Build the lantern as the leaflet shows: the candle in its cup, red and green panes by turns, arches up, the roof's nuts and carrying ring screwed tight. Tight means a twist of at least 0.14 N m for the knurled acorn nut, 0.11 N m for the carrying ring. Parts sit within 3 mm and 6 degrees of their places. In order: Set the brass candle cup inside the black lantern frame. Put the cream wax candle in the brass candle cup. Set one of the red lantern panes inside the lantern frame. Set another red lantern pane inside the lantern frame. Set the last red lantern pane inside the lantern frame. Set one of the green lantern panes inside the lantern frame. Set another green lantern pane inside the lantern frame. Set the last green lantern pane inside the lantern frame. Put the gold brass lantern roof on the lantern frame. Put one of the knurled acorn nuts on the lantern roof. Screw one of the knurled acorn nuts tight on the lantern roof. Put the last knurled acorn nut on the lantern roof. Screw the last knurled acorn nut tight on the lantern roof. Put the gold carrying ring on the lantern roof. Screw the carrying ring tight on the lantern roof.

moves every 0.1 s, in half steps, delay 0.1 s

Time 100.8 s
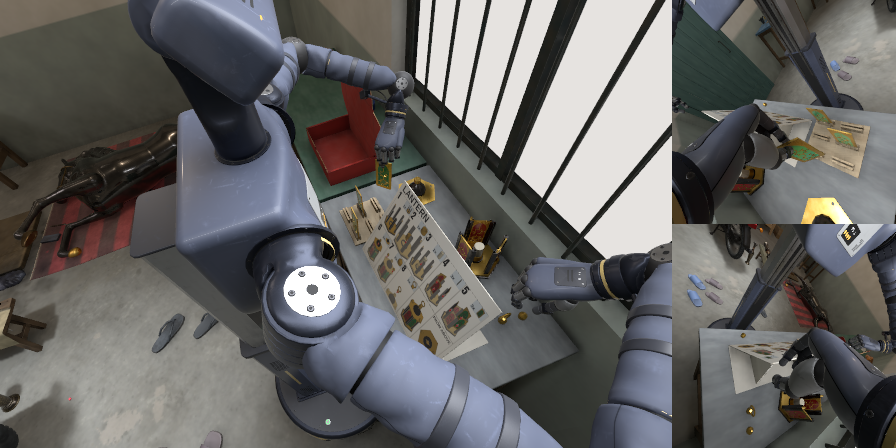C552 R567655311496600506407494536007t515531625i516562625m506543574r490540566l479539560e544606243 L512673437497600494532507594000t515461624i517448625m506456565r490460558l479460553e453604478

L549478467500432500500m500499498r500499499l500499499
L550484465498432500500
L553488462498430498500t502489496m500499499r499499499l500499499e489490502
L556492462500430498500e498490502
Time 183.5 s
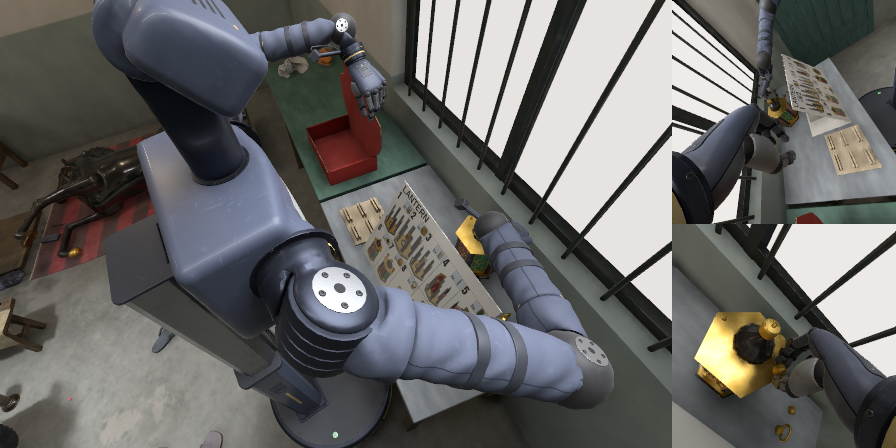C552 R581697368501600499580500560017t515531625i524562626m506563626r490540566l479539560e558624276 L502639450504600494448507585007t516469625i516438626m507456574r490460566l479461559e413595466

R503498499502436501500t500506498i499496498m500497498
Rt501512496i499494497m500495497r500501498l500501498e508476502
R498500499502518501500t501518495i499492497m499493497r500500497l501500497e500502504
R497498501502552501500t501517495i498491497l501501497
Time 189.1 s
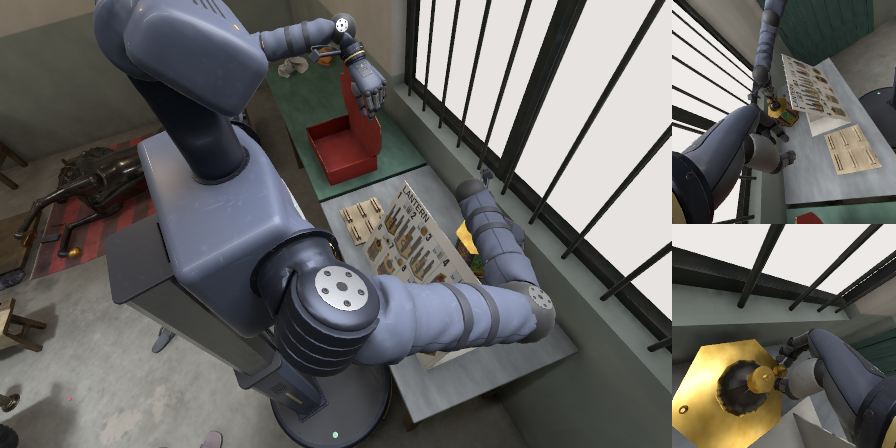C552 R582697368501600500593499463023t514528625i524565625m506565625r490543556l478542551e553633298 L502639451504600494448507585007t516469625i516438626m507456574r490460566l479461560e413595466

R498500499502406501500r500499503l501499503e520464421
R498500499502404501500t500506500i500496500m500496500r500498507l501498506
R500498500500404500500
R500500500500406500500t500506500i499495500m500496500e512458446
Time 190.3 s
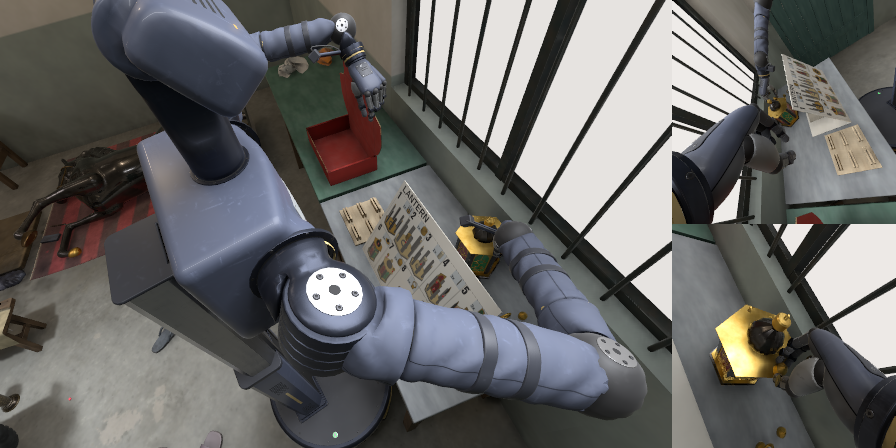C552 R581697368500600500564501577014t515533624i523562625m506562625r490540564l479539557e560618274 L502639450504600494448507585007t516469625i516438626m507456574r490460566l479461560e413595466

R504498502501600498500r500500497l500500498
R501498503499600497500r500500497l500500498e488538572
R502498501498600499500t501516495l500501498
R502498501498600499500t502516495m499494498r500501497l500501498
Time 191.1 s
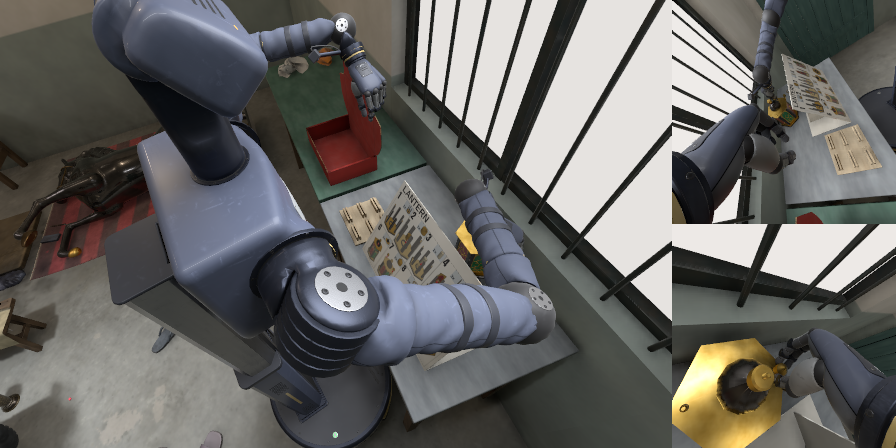C552 R581697368500600501585500447013t515533624i524561625m506561625r490541557l478541552e552634303 L502639450504600494448507585007t516469625i516438626m507456574r490460566l479461559e413595466

R501498498499508502500t501508498i499496499m500497499
R501498498500494500500t500499500i500499500m500499500r500500501l500499501
R501498498500490500500t500498500i500501500m500501500r500499501l500499501
R501498498500488500500t500498500i500503500m500503500
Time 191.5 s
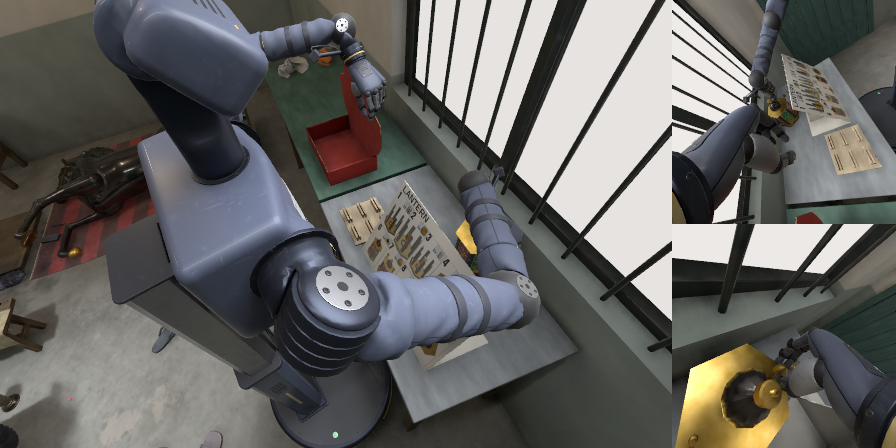C552 R582697368500600500575500434015t515532625i524561625m506561625r490541557l478541551e550635306 L502639451504600494448507585007t516469625i516438626m507456574r490460566l479461559e413595466

R500498500500468500500t500497500i500504500m500505500
R500500500500436500500i500504500e523482447
R499500497500414500500t500498500m500502500
R497500496500408500500t500498500r500500503l500500502
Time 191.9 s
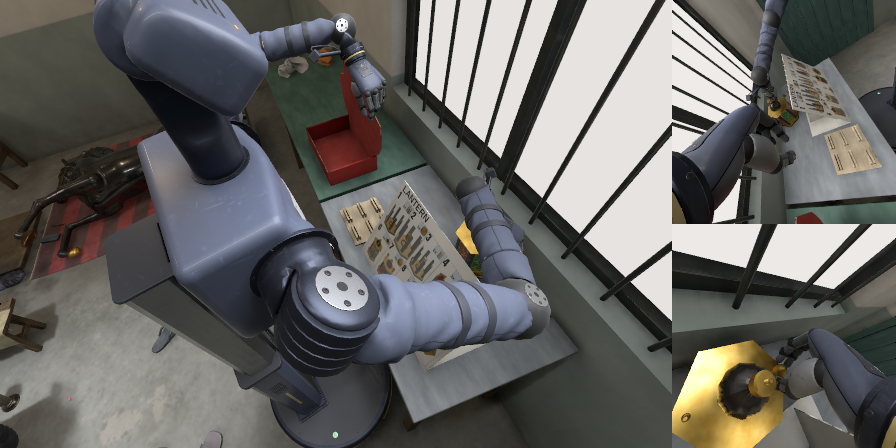C552 R582697368500600500590500456022t515528625i524565625m506566625r490540558l478540552e553633300 L502639451504600494448507585007t516469625i516438626m507456574r490460566l479461560e413595466

R499500497502406501500i500501500m500501500r500500504l501498503e521468422
R498500499502404501500m501501500r500499504l501499505
R500500500500404500500t500507500i500495500m501496500r500500506l501499506
R500500500500406500500t501507500i500495500e512458442
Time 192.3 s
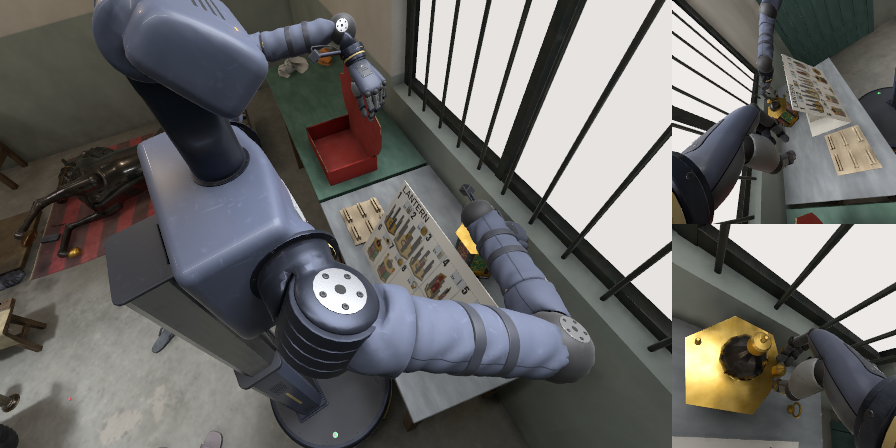C552 R582697368500600500597500523025t514526625i524567625m506567625r491540561l479539555e557627284 L502639450504600494448507585007t516469625i516438626m507456574r490460566l479461560e413595466

R501498498501408503500i500495500m500496500l500500502
R501498498501410503500t500500499i500495500m500496500
R503500499502426501500t499504499i500498500m500499500
R502498501502460501500t500510497i499495498m500497498r500500498l500500498
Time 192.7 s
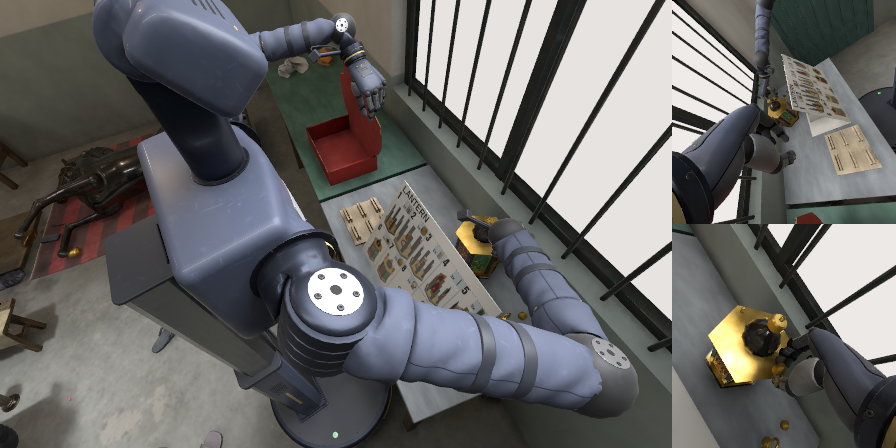C552 R582697368500600499561501579017t516531625i524562626m506563625r491540566l479539560e560618275 L502639450504600494448507585007t516469625i516438626m507456574r490460566l479461560e413595466

R500500500502500501500t500517495i498493497m500495497r500500497l501500497
R500500500502544501500t501518494i498492497m499494497e493524501
R500500500500576500500r500500497l501501497
R501500503500592500500t502515495r500500497
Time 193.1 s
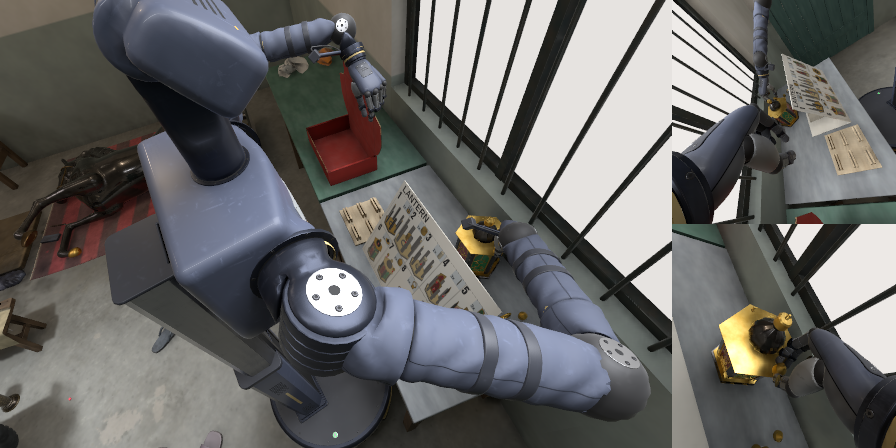C552 R581697368500600500558500582014t514533624i524562625m506562624r491540563l479539557e560617274 L502639450504600494448507585007t516469625i516438626m507456574r490460566l479461560e413595466

R501498503500598500500l500500498e488546550
R503498504501600498500r499500497l500500498
R504498502499600497500e486536577
R504498502498600499500t503516495r500501497l500501498
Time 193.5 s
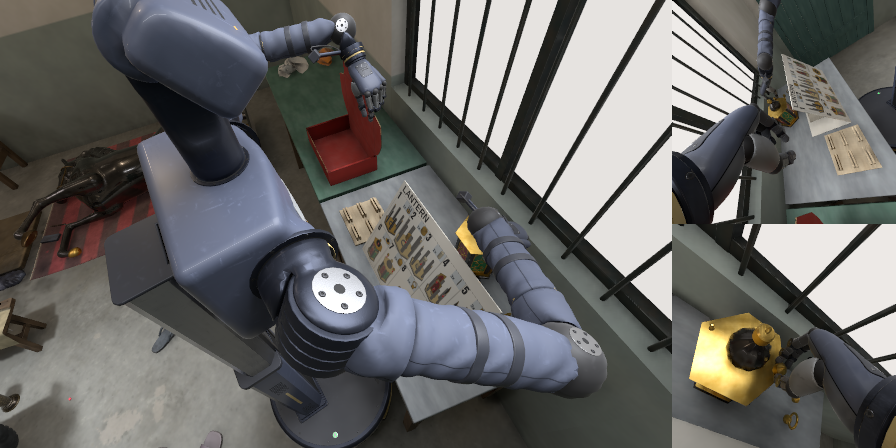C552 R581697368500600501597500525013t514533624i523561625m505561624r490540560l479540554e557627283 L502639450504600494448507585007t516469625i516438626m507456574r490460566l479461560e413595466

R504498502498600499500
R504498502498600499500e474524587
R502498501497592501500t504516495r499501499l500501499
R503498499497558501500
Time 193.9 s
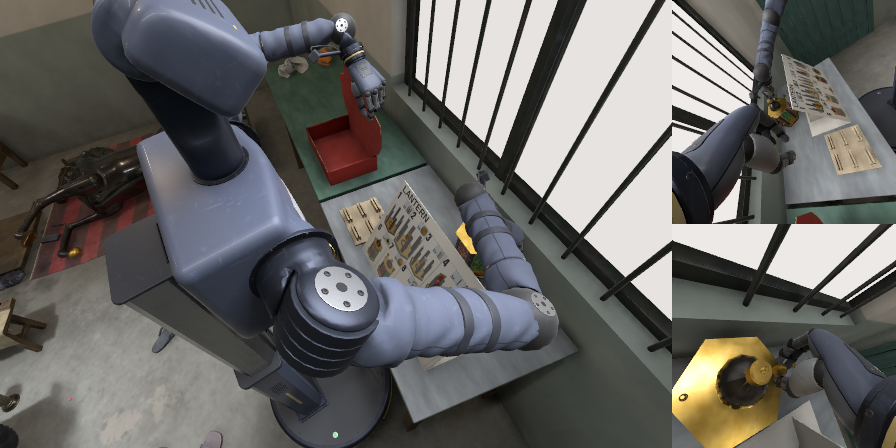C552 R581697368500600501593500463013t513533624i523561625m505561624r490541557l479540552e552634300 L502639450504600494448507585007t516469625i516438626m507456574r490460566l479461560e413595466

R501498498500522500500
R501498498500504500500t505516495r500501499l500501499
hold
hold
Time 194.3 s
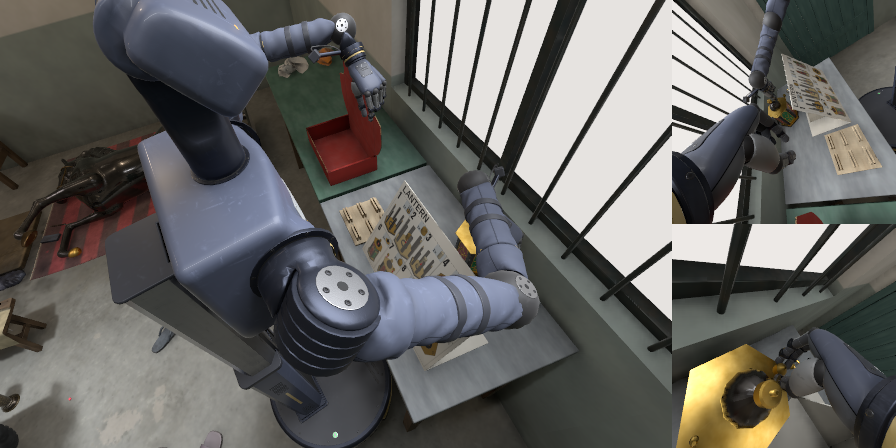C552 R581697368500600500574500433013t514533624i523561625m505561624r490542557l478542551e550635307 L502639451504600494448507585007t516469625i516438626m507456574r490460566l479461560e413595466

hold
R503498499500494500500t503512496i499494498m500497499r500501500
R504498497500490500500t501504499i500498500m500499500r500501500
R502498496500488500500t500499500i500501500m500501500r500499500
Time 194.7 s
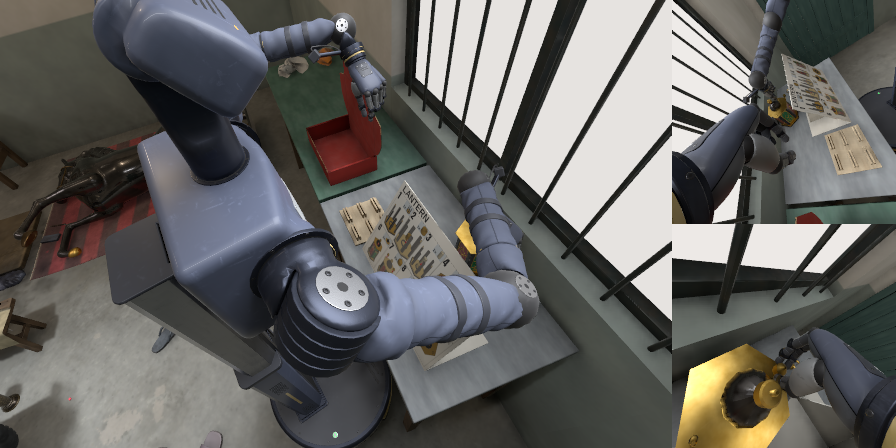C552 R581697368500600500575500434013t514532624i523561625m505561624r490542556l478542551e550635307 L502639451504600494448507585007t516469625i516438626m507456574r490460566l479461560e413595466

R503498499500482500500t500498500i500502500m500502500r500499500
R503500499500454500500t500498500i500504500m500504500e518486462
R501500498500424500500t500498500i500504500m500504500
R499500497499408502500
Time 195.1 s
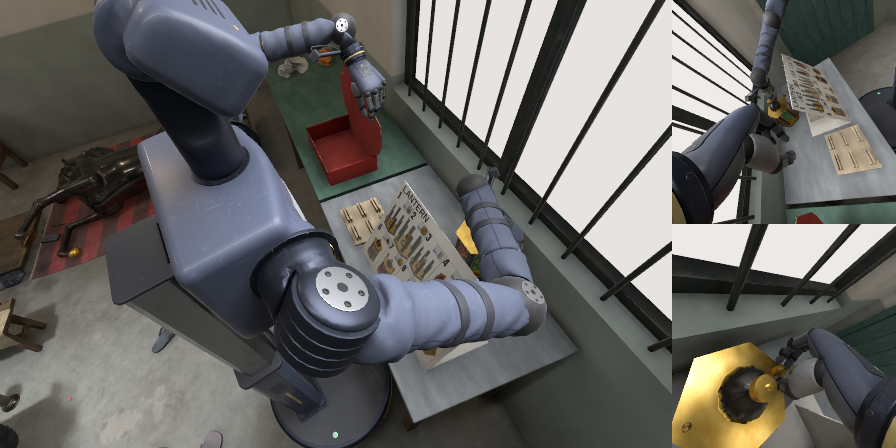C552 R582697368501600500586499449020t514529625i524563625m505563624r490542556l478542551e552634302 L502639451504600494448507585007t516469625i516438626m507456574r490460566l479461559e413595466

R497500496501404503500t499499499m500501500e523468418
R496500498502404501500m500499500
R498502499502404501500t500506500i500496500m501498501r500498510l501497509
R497500501500404500500t501504500i500495500m501497501e513460435
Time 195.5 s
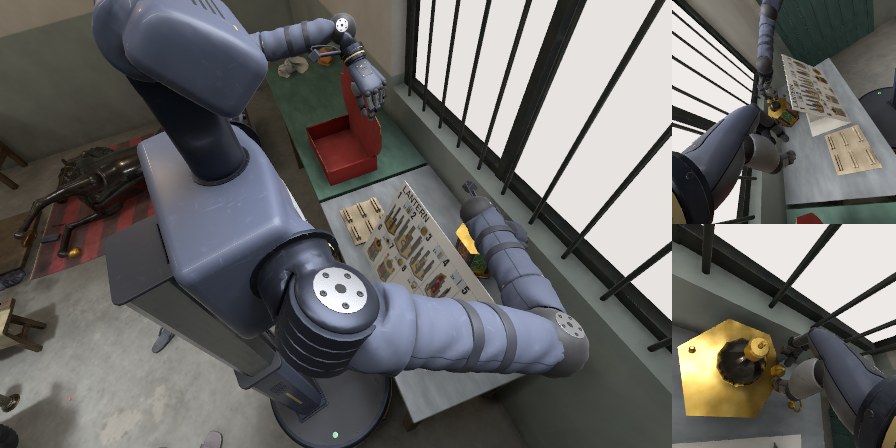C552 R582697368500600500600500506024t514527624i524566625m505566624r490542556l478542551e557628286 L502639450504600494448507585007t516469625i516438626m507456574r490460566l479461559e413595466

R498498499500404500500t501504500i500495500m501497501
R498500499501408503500t500499500i500495500m500495500
R499502497501414503500i500499500m500495500e515450483
R498500499502442501500t500505499i499496499m500499499
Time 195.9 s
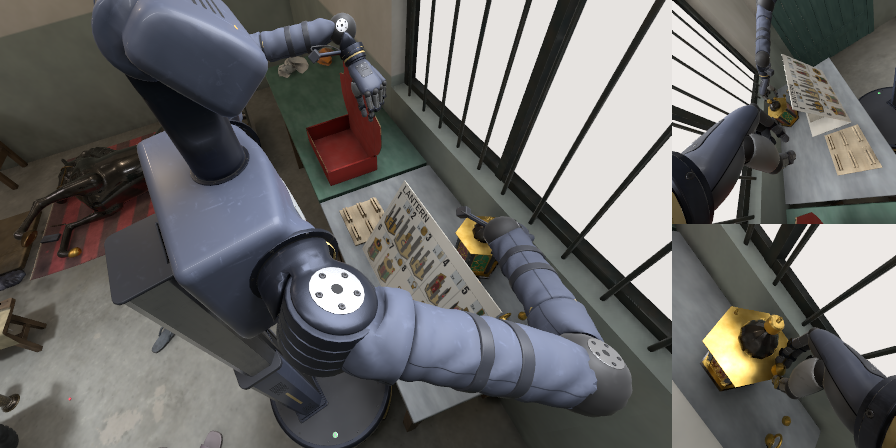C552 R582697368500600499567501574017t515530624i524562626m506562626r490540566l479539560e559619275 L502639450504600494448507585007t516469625i516438626m507456574r490460566l479461560e413595466

Rt501512497i499493498m500496498r500501498l500500498
R496500500502522501500t502517495i498490497m499494497r500500497
R497500501502562501500m499493497r500500497l501500497
R497500501502584501500t502516495i498489496m500492496r500500497e486548520
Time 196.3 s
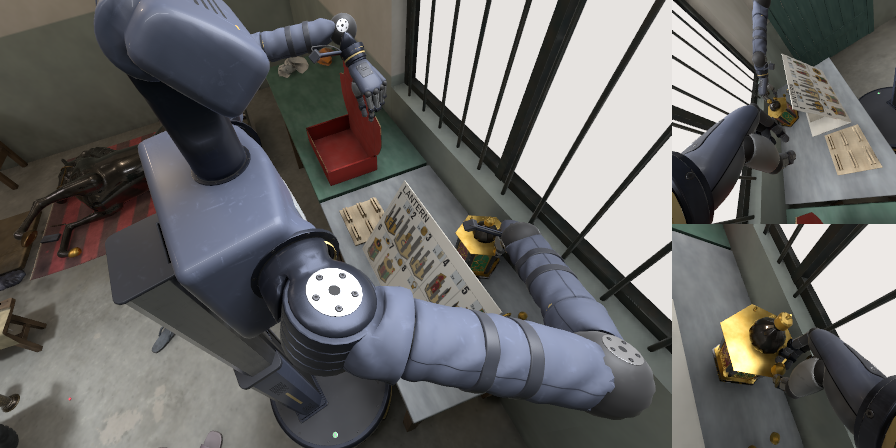C552 R582697368500600499548500588014t515532624i524562626m506560625r490540565l479539559e560616274 L502639450504600494448507585007t516469625i516438626m507456574r490460566l479461560e413595466

R499500502500594500500r500500497l501501497
R499500502500596500500m500492497r500500497
R499498502500598500500t503516495i498490497m499493497r500500497l500500498e488538567
R499498502498598499500i498491497r500501497l500500498
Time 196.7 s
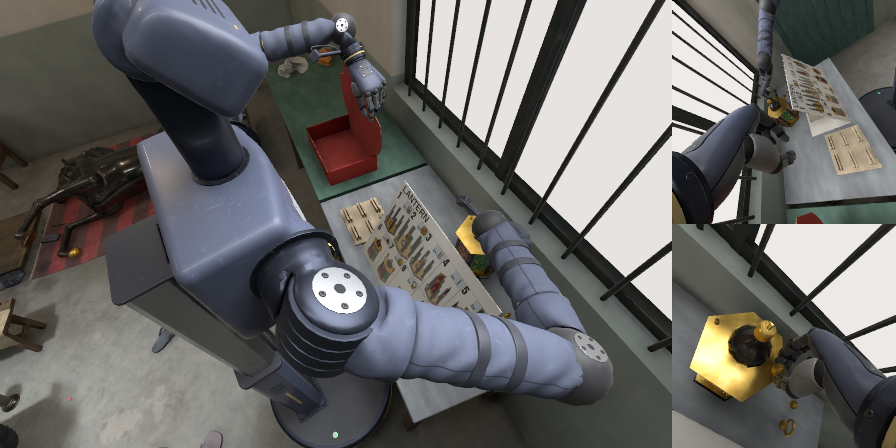C552 R582697368499600500593500536013t514532624i524561625m506559624r490540561l479540555e557626280 L502639450504600494448507585007t516469625i516438626m507456574r490460566l479461560e413595466

R501500503498598499500
R501500503498596499500r500501498l500501498e477528586
R502498501498596499500
R502498501498572499500
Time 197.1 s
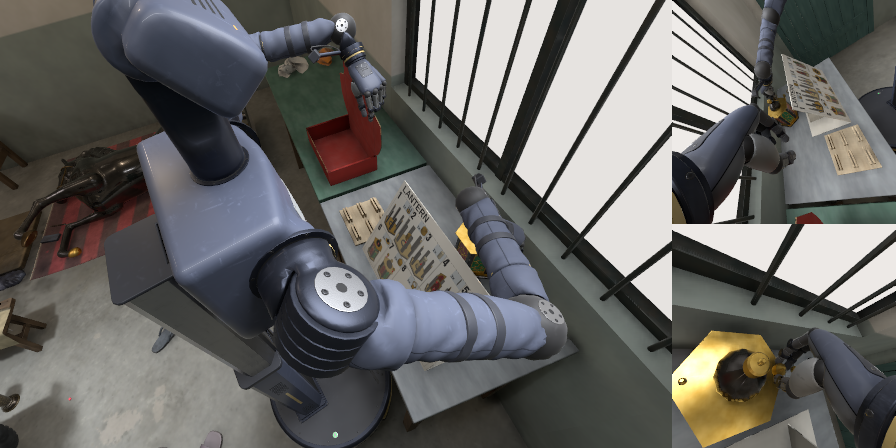C552 R582697368500600500594501467013t513532624i524561625m505559624r490541558l479540553e554633297 L502639450504600494449507585007t516469625i516438626m507456574r490460566l479461560e413595466

R500500500498536499500t504517495m500494498r499501499l500501499
hold
hold
Rt505517495r500501499
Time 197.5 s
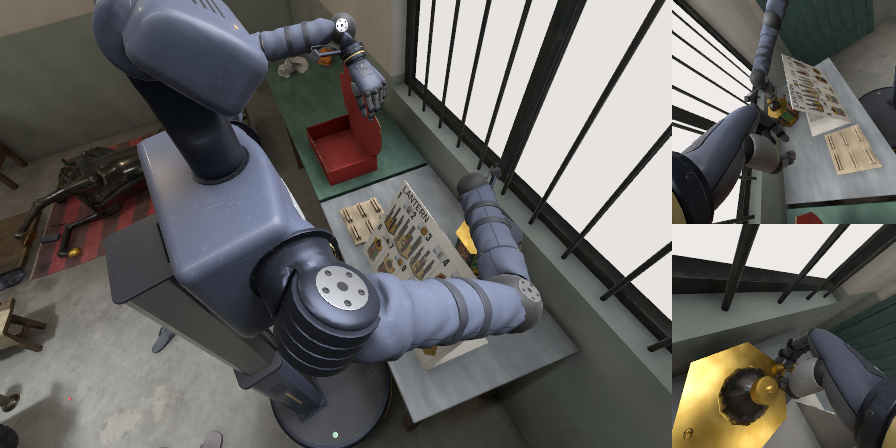C552 R581697368500600500579500438013t513532624i524561625m505559625r490542557l478542551e551635305 L502639451504600494449507585007t516469625i516438626m507456574r490460566l479461560e413595466

hold
Rt504516495
Rt502508498i499496499m500497499
Rt500499500i500501500m500501500
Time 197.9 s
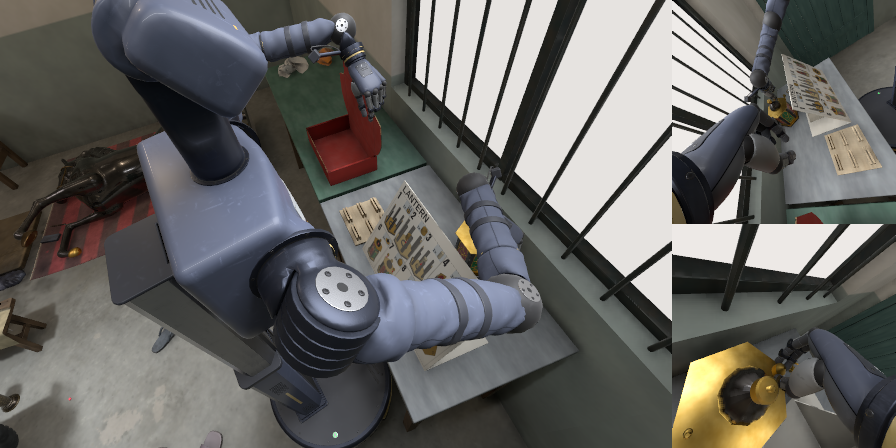C552 R581697368500600500579500438015t514531624i524561626m505559625r490543556l478542551e550635305 L502639450504600494448507585007t516469625i516438626m507456574r490460566l479461559e413595466

Rt500498500i500502500m500502500
Rt500497500i500503500m500503500
Rt500497500i500503500m500504500
Rt501496500i500504500m500505500r500499502l500499502
Rt501498500m500504500r500498506l500499503
Rm501503500r500500505l501497504
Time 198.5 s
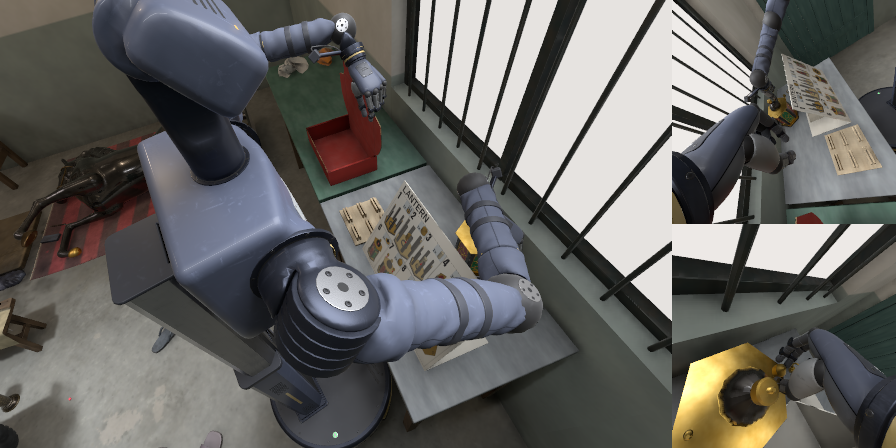C552 R582697368500600500579500438023t514527624i524565626m505564625r490542556l478541551e551635305 L502639450504600494448507585007t516469625i516438626m507456574r490460566l479461560e413595466

Rr500499503l501499505
Rr500500502l500500503
Rr500500502l500500503
Rr500500502
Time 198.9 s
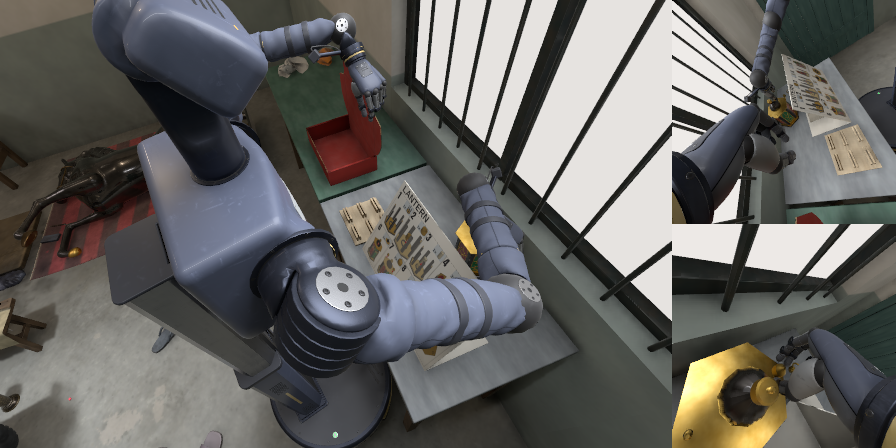C552 R582697368500600500579500438026t515526624i524567626m506567625r490541561l479539556e551635305 L502639450504600494448507585007t516469625i516438626m507456574r490460566l479461560e413595466

Rr500500502
Rr500500502l500500501
Rr500500502
R500498500500476500500
R500498500502438501500r500499501e523482447
R500500500502412501500
